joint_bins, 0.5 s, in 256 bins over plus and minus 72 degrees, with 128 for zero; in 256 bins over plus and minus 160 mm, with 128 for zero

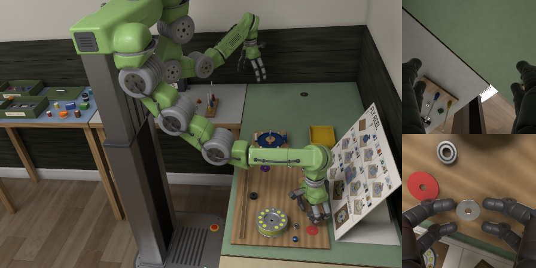R joints 4 33 4 58 141 116 15, 608 -237 13, 0 0 -100, -53 85 0, 33, tips 19 -24 130, 18 24 131, -18 24 131, -18 -24 131. L joints 49 -27 90 52 116 153 -158, 333 485 179, 0 0 -100, 70 -71 0, 126, tips 18 74 147, 18 -74 147, -18 -74 147, -18 74 147. Torso joints 746. Base. Camera 538 -1178 1041, -24 78 -58, 97 21 -12

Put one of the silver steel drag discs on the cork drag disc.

128 129 127 127 130 125 130 57 128 131 128 128 126 128 128 125 128 128 130 128 128 128 128 128 128 128 128 255 128 128 128 128 128 128 128 128 128 128 128 128 128 128 128 128
